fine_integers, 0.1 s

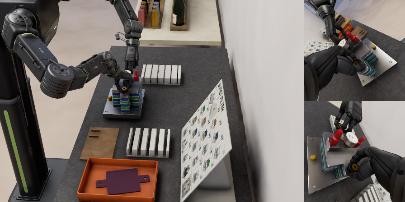R 437 -84 951, -1 1 -100, 74 67 0, 24, tips 4 21 103, 22 56 105, 8 60 105, -8 34 48, -18 34 43. L 443 80 950, 1 1 -100, 2 100 1, 13, tips 32 -30 101, 19 -59 106, 1 -52 104, -8 -34 48, -18 -34 43. Base. Camera 698 -1558 1882, -8 83 -56, 100 8 -1
43739,-8396,95146,-12734,-28630,-74,2374,403,2145,10310,2199,5581,10451,751,5977,10514,-812,3448,4786,-1808,3439,4313,44328,7954,95048,287,31321,233,1349,3206,-2976,10095,1946,-5923,10554,102,-5247,10385,-825,-3419,4847,-1799,-3381,4341,0,0,0

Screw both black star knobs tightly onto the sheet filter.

44084,-8718,95169,-15409,-27376,-20,786,2121,5316,9015,1825,4366,10041,438,3953,9711,-819,3461,4775,-1765,3398,4337,43973,7857,95188,7255,30595,-23,0,1848,-5121,9130,1741,-3904,9843,442,-4066,9744,-829,-3491,4781,-1783,-3432,4327,6,1,-1
